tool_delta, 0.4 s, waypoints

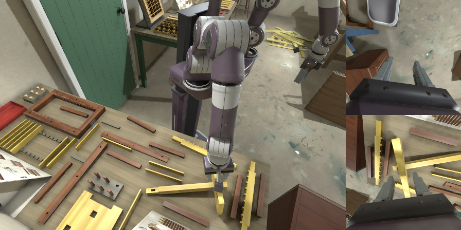R 178 653 274, 17 99 1, -99 17 -3, 50. L 690 571 776, 0 100 0, 76 0 65, 54. Base. Camera 845, 1 75 66, 100 -2 0

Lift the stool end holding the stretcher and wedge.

R502500560500501500500 L500500499 B500500500
